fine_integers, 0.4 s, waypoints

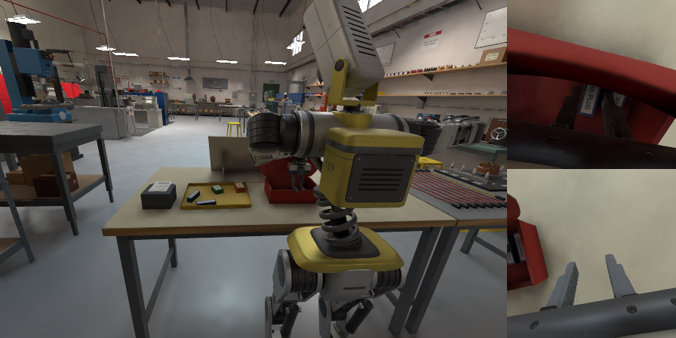R 422 -286 202, 34 0 -94, 0 -100 0, 39. L 495 -32 51, 0 0 -100, 1 -100 0, 31. Base. Camera -512 311 485, 94 -10 -32, -9 -99 5
42181,-28556,20235,30900,-19,5490,3894,49505,-3221,5095,31395,213,9,3093,0,0,0

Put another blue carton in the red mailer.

42147,-28553,20220,30896,-17,5495,3894,47690,2638,11133,31403,206,-20,3093,-20,2,-4
